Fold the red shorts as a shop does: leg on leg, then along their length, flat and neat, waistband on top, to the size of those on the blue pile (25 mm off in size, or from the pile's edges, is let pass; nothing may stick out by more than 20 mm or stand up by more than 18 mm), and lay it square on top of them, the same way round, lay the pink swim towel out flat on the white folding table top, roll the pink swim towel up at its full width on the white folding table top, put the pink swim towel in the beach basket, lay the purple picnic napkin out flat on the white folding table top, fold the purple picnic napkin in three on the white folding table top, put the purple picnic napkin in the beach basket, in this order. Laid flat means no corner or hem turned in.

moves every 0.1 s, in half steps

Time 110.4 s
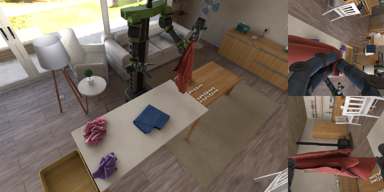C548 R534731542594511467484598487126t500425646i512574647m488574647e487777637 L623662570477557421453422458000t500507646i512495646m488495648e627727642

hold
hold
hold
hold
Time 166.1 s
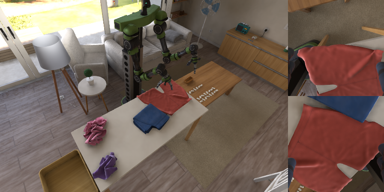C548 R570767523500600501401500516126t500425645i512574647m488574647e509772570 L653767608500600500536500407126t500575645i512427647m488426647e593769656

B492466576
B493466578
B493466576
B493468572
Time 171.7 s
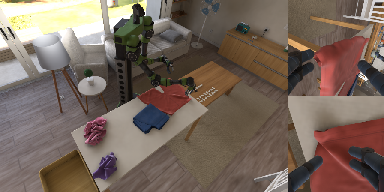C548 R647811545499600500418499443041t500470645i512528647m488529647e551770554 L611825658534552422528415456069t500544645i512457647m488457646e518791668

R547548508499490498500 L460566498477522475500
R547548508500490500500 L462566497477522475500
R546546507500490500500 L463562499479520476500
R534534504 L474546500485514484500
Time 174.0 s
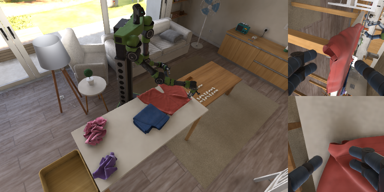C548 R656822546500600500422499437042t500470645i512529647m488529647e560761553 L604838654531532410524406475057t500537645i512463646m488463646e524791672

R507526502 L510520477485484532500
R507526502 L508520478485484532500
R507524502 L511520479485484532500t500501500i500499500
R507524502 L511520479485486532500
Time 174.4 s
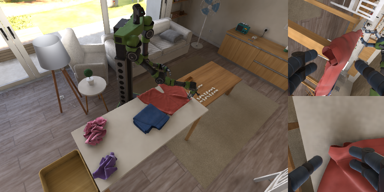C548 R657825546499600500422499437042t500470645i512529647m488529647e561760553 L605840651532530410540410484060t500539646i512462647m488462647e521791670

R507524502 L510520477485486530500
R507526502 L511518476489490521500
R507528502 L512518473
R506530501 L513518472
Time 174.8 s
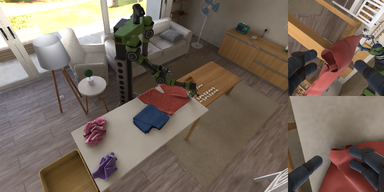C548 R657829546500600500422499437042t500470645i512529647m488529647e562759553 L607842646534529410553416493060t500539646i512462647m488462647e519791669

R504530502 L514518469
R506530501 L515516470
R504528502 L513516472
R506522501 L510512480
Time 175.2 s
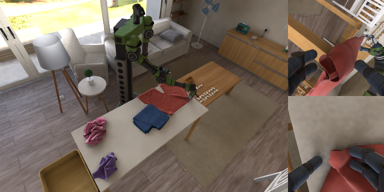C548 R657832546500600500422500438042t500470645i512529646m488529646e563757553 L609844641534529410553416493060t500539646i512462647m488462647e519791670

R503518500 L507510489
hold
hold
hold
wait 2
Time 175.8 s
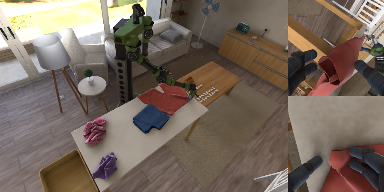C548 R657833546499600499422499438042t500470645i512529646m488529646e564756553 L609844640534529410553416493060t500539646i512462647m488462647e520791670

hold
Ri500501501m500500501 L507508499
L508508501
hold
hold
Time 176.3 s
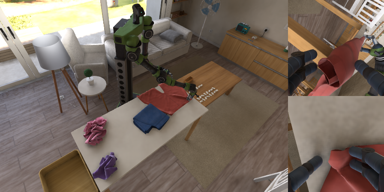C548 R657833546499600499422499438042t500470645i512529646m488529646e564756553 L610844640534529410553416493060t500539646i512462647m488462647e520791670

hold
Rm500500501 Lt500499500i500501500m500501500
Rt500504501i500496501m500496501 Lt500495500i500505500m500505500
Rt500504500i500496500
Rt500505500i500495500m500495500 Lt500495500i500505500m500505500
Rt500505500i500495500m500495500 Lt500495500i500505500m500505500
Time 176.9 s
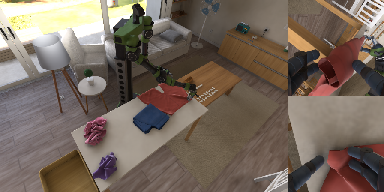C548 R657833546499600499422499438036t500473645i512526646m488527647e564756553 L610844640534529410553416493051t500535646i512466647m488466647e520791670

Rt500505500m500495500 Lt500495500i500506500m500506500
Rt500505500i500496500 Lt500495500i500506500m500506500
Rt500505500i500496500m500495500 Lt500495500i500506500m500506500
Rt500505500i500496500 Lt500494500i500506500m500506500
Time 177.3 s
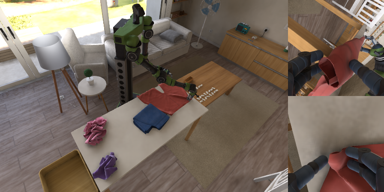C548 R657833546499600499422499438028t500479645i512523646m488525646e564756553 L610844640534529410553416493039t500529646i512472647m488473647e520791670

Rt500505500i500496500 Lt500494500i500506500m500506500
Rt500505500i500496500m500501500 Lt500494500i500506500m500506500
Rt500505500 Lt500494500i500506500m500506500
Rt500505500i500496501 Lt500494500i500506500m500506500
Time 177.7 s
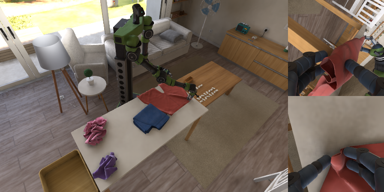C548 R657833546499600499422499438020t500485645i512520646m488524646e564756553 L610844640534529410553416493026t500522646i512479647m488479647e520791670

Rt500505500i500501501 Lt500494500i500506500m500506500
Rt500505500m500502501 Lt500494500i500506500m500506500
Rt500505500 Lt500494500i500506500m500506500
Rt500505500 Lt500494500i500506500m500506500
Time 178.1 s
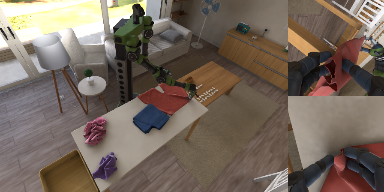C548 R657833546500600499422499438015t500490646i512521646m488525646e564756553 L610844640534529410553416493012t500515646i512486647m488486647e520791670

Rt500505500 Lt500494500i500506500m500506500
Rt500505500 Lt500494499i500507499m500506499
Rt500506500 Lt500494499i500507499m500506499
Rt500507497i500495499m500496500 Lt500494500i500506500m500506500
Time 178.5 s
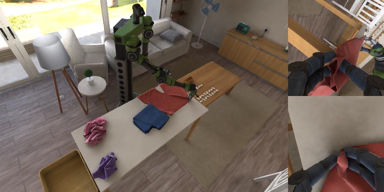C548 R657833546500600499422499438010t500496646i512521646m488525646e564756553 L610844640534529410553416493000t500510646i512492647m488492647e520791670

Rt500518489i500485495m500485496 Li500506500m500505500
Rt500526481i500475491m500476492 Lt500499499i500507499m500507499
Rt500525481i500475490m500475491 Lt500493497i500506497m500506497
Rt500521484i500478491m500480493 Lt500480490i500516492m500515492
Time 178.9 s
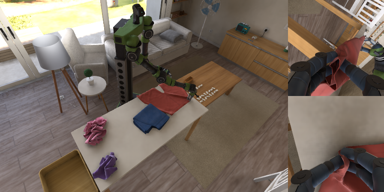C548 R657833546499600499422499438000t500504641i512516645m488518644e564756553 L610844640534529410553416493000t500511647i512494648m488494648e520791670

Rt500521484 Lt500468482i500523487m500523487
Lt500464476i500528483m500528484
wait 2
Lm500527484
hold
L504504502
R502504499 L504486505503504495500
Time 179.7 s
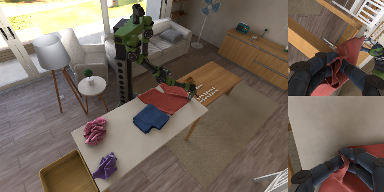C548 R657833546500600500422499438000t500504641i512515644m488517644e564756553 L610844640534529410553416493000t500508646i512495647m488495647e520791670

R499494498502500499500 L503464508509508488500
R496484495 L503444510514510482500
R494476492 L501436512514512479500
R494472492502500499500i500479491 L501434512514512479500
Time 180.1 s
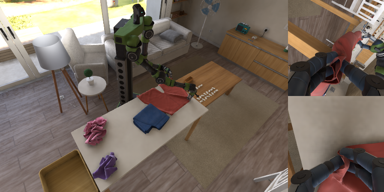C548 R656831546500600500422500437000t500504641i512515644m488517644e561760553 L610837641532532411546412485000t500508646i512495647m488495647e517791669

R494472492t500522484 L501434512514514479500
R494472492502500499500 L495438504516514475500
R491474489502500499500 L488446494517516474500
R490474487 L479450486518518471500
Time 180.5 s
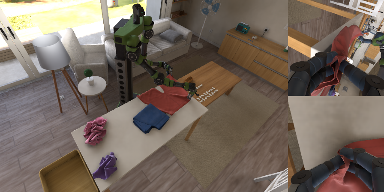C548 R655825544501600501422502437000t500504641i512515644m488517644e558763552 L609826641530535411532409474000t500508646i512495647m488495647e515791668

R487472487502500499500m500481492 L476452483519520470500
R489472489502500499500 L475452481519520470500
R487470490503500498500 L477454480521520468500t500466477
R489470489 L477454480519518470500
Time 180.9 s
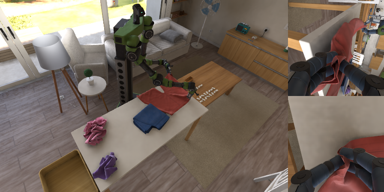C548 R652820542503600502422503437000t500504641i512515644m488517644e555765552 L604818638527541413513409461000t500508646i512495647m488495647e511790667

R487472487 L477454480519518470500
R485474484502500499500 L470460478517522474500
R484478482 L466464473515526478500
R480482481502500499500 L464468470514528482500
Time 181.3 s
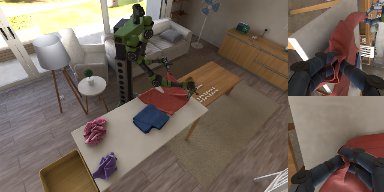C548 R649815540504600503422505437000t500504641i512515644m488517644e553768551 L600810634524546414494413451000t500508646i512495647m488495647e508790666

R478484482502500499500 L460470468513530484500
R478484482 L460472468512530486500
R478484482502500499500 L460472468512530486500
R478484482 L461472467510530484500
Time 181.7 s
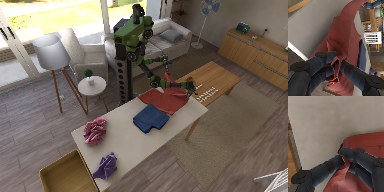C548 R645812536505600504422506437000t500504641i512515644m488517644e549770550 L592805629514551415478418447000t500508646i512495647m488495647e507790667

R478482479502500499500 L461472467510530484500
R478482479502500499500 L462472469510530484500
R477482480 L462472469512530486500
R475486479502500499500 L459476464515530483500
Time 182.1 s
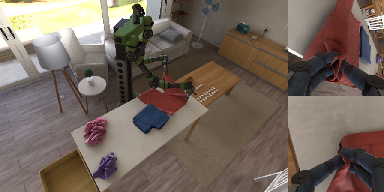C548 R641809533506600505422508437000t500504641i512515644m488517644e546772548 L585800623505555417462424447000t500508646i512495647m488495647e506790669

R473490475 L453480460516528482500
R472494474502500499500 L448486457518528481500
R470496475 L447488455521528481500
R471494472502500499500 L447488455521528481500
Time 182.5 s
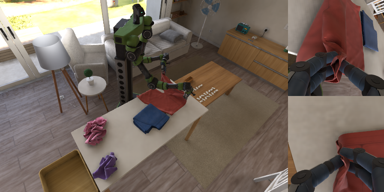C548 R636807529507600506422509438000t500504641i512515644m488517644e543774547 L577797616499563423446434447000t500508646i512495647m488495647e504789671

R469496474 L447488455521526481500
R469496474502500499500 L447490455519526480500
R469494474 L447490455519526480500
R472494474502500499500 L447490455519528480500
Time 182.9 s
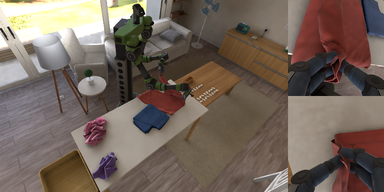C548 R631805524508599506422510438000t500504641i512515644m488517644e539776546 L568795609496573431432448449000t500508646i512495647m488495647e503789675

R472494474 L448488457518528481500
R469496474502500499500 L448488457519528482500
R469494474 L448490457518526481500
R468500472502500499500 L444498455511520476500
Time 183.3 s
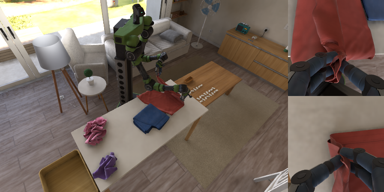C548 R626804520509599507423512438000t500504641i512515644m488517644e536778544 L559793601495580441419462455000t500507646i512495647m488495647e506789680

R468506472502500499500 L437506453503514472500
R464512470 L433512451497510467500
R464512470502500499500 L432514452493508465500
R462512469502500499500 L432516452490508465500
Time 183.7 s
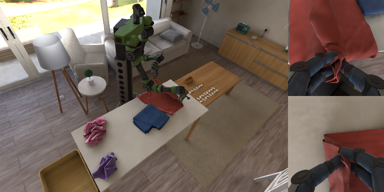C548 R620805515510599508423513438000t500504641i512515644m488517644e532779543 L548794593505581442411477460000t500507646i512495647m488495647e504788689

R464512470502500499500 L433516451490508465500
R464512470502500499500 L435518450490508465500
R464512470502500499500 L435518450490506465500
R462514469502500499500 L433520451490506465500
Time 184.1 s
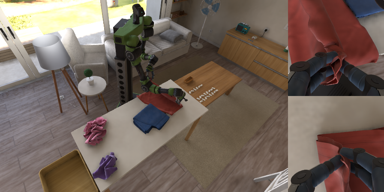C548 R613806510511599509423515438000t500504641i512515644m488517644e528781542 L537796584518576438407494465000t500507646i512495647m488495647e509785700

R462514469503500498500 L432520449490508465500
R465518469 L435526450491508466500
R466526470 L439536452491508469500
R468530472502500499500 L442544452493508472500
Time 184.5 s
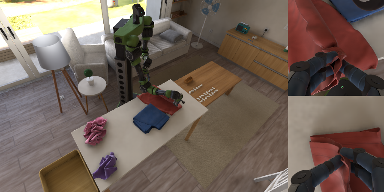C548 R607809505513599510423516438000t500504641i512515644m488517644e524782541 L526800576530569434406511468000t500507646i512494647m488495647e521785704

R466532473502500499500 L443548453495508474500
R469532474503500498500 L443548453496508475500
R469532474 L441548455497508474500
R469532474 L440548453497508474500
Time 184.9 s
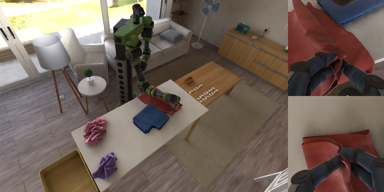C548 R602814500514598512423518438000t500504641i512515644m488517644e520783541 L517807568537562431407524471000t500507645i512494647m488495647e528787698

R468532472502500499500 L441550455497508474500
R471536477 L449554461499506476500
R477540480502500496500 L458560469500506480500
R482542486 L466564473501506482500
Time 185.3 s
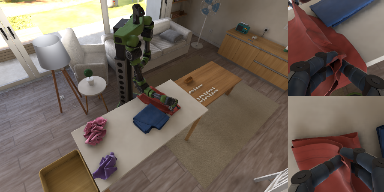C548 R596819496515598513424520439000t500504641i512515644m488517644e517784541 L508815561544555429411537474000t500507645i512494647m488495647e530789689

R484544487 L470566475502506483500
R484544487502500499500 L472568474504506482500
R486542486502500499500 L473566475504506482500
R489532489502500499500 L479550483502504486500
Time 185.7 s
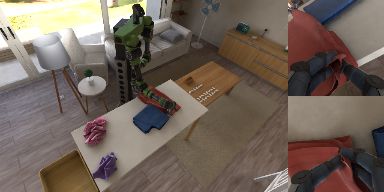C548 R594825494517598514424522439000t500504641i512515644m488517644e515785541 L504824557547552428414545477000t500507645i512494647m488495647e529790682

hold
R500510500
hold
R502502503500500500500
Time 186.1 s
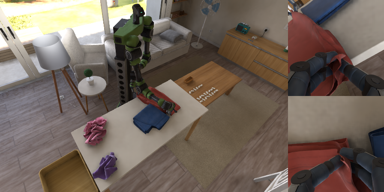C548 R593828493517597514424522439000t500504641i512515644m488517644e514785541 L501829555548550428416549478000t500507645i512494647m488495647e528791680

hold
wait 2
R501502502 L501500502
R500500500
L501500502
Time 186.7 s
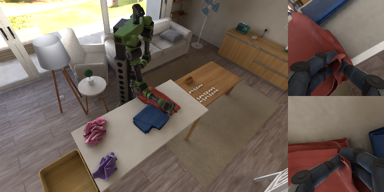C548 R593828493518597514424523439000t500504641i512515644m488517644e514785541 L501829555548550428416549478000t500507645i512494647m488495647e528791680

hold
R501502502
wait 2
R506506501 L502506499
R507508499 L503512498
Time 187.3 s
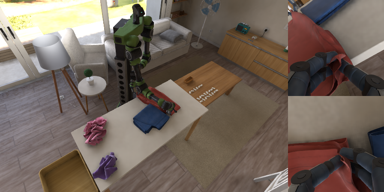C548 R592828493518597514424523439000t500504641i512515644m488517644e514785541 L501829555548550428416549478000t500507645i512494647m488495647e528791680

R510510497 L503516495
R510510497 L503516495
R512510496 L501518494
R510510497 L502518496
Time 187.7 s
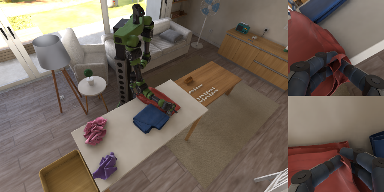C548 R594829492517597514424523439000t500504641i512515644m488517644e515785540 L501831554548550428416549478000t500507645i512494647m488495647e527791679

hold
L503508500
hold
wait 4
R507502502t500517488i500482493m500484494 Lt500472482i500523486m500522487
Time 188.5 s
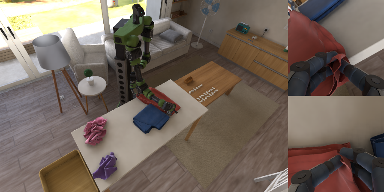C548 R594829492518597514424523439000t500504641i512515644m488517644e516784540 L501832553548550428416549478000t500507645i512494647m488495647e527791679

R508500504t500499498i500492498m500492499 Lt500490493i500506494m500505495
R509498505t500480503i500503501m500501501 Lt500511499i500488498m500487499
R507496505t500475504i500507502m500505502 Lt500517500i500483499m500482500
R504492502t500474504i500509502m500507502 Lt500521502i500481501m500481501
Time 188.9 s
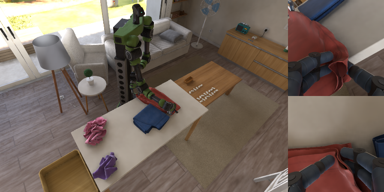C548 R595829492518597514424523439015t500485644i512517646m488518646e516784540 L501832553548550428416549478016t500517644i512484646m488483646e527791679

R500488500t500486502i500506502m500505502 Lt500512501i500488501m500489501
R500490500t500496501 Lt500504501i500496501
Rt500501500 Lm500501500
Rt500502500m500499500 Li500501500m500501500
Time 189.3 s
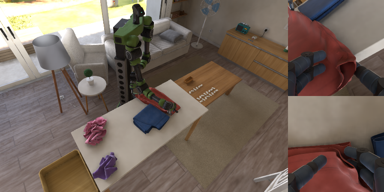C548 R595827492518597514424523439028t500477646i512521647m488522647e516784540 L501832553548550428416549478032t500525646i512476647m488476647e527791679

Lt500499500
hold
hold
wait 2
R498496497 L495496507
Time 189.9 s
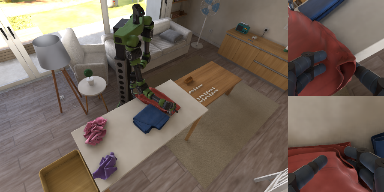C548 R595827492518597514424523439026t500478645i512522647m488521647e516784539 L501832553548550428416549478030t500524646i512477647m488477646e527791679

R494490492 L487490513
R491486489 L478486517
R490484487 L476484519
R490484487 L476484519
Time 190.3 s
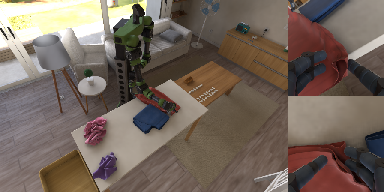C548 R593824490518597514424523439026t500478645i512522647m488521647e516784539 L498830556548550428416549478030t500524646i512477647m488477646e528791679

R490482487 L476484519
R493478491 L484480518
R496472495 L491474515
R500468497 L500472513
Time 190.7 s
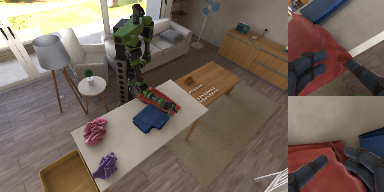C548 R591820488518597514424523439026t500478645i512522647m488521647e516784538 L495826558548550428416549478030t500524646i512477647m488477646e529791680

R500466497 L504470512
R500466497 L504470512
R500466497 L504470512
R502466499 L503472513
